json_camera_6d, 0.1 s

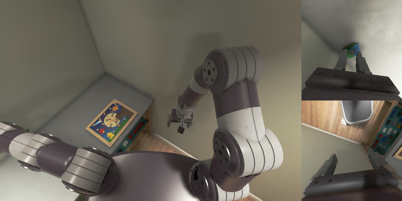R 147 128 737, 0 56 83, -100 -5 3, 94. L -739 265 795, -11 58 81, 23 80 -55, 29. Base. Camera 1605, 0 -56 -83
{"right": {"position": [0.147, 0.128, 0.737], "rotation": [-0.059, 0.826, -0.561, -0.998, -0.049, 0.033], "gripper": 0.094}, "left": {"position": [-0.739, 0.265, 0.795], "rotation": [0.967, -0.127, 0.222, 0.232, 0.804, -0.548], "gripper": 0.029}, "base": [0.000, 0.000, 0.000]}

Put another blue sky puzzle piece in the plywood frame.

{"right": {"position": [0.147, 0.128, 0.737], "rotation": [-0.059, 0.826, -0.560, -0.998, -0.050, 0.032], "gripper": 0.094}, "left": {"position": [-0.739, 0.268, 0.800], "rotation": [0.966, -0.124, 0.227, 0.232, 0.805, -0.547], "gripper": 0.025}, "base": [0.000, 0.000, 0.000]}
